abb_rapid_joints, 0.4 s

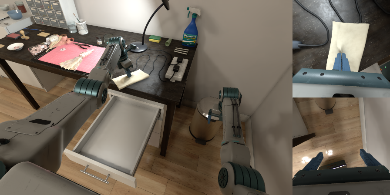R joints 42 -9 53 -16 -96 13, 713 -168 670, -1 -16 -99, -14 -98 16, 110. L joints 61 16 31 19 -87 -46, 805 402 773, 13 -17 -98, -55 -83 7, 2. Torso joints 660. Head 21 46. Camera 131 30 1371, 64 25 -72, 36 -93 0
T_ROB_R: MoveAbsJ [41.5,-9.3,52.6,-16.0,-95.7,12.9], vmax, fine, tool0;
T_ROB_R: g_MoveTo 110.0;
T_ROB_L: MoveAbsJ [60.7,15.7,31.0,19.1,-87.3,-46.2], vmax, fine, tool0;
T_ROB_L: g_MoveTo 1.7;
Set_torso [659.9];
Set_head [21.0,46.1];

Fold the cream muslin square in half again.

T_ROB_L: MoveAbsJ [60.8,17.0,32.0,20.0,-86.0,-47.5], vmax, fine, tool0;
T_ROB_L: g_MoveTo 0.0;
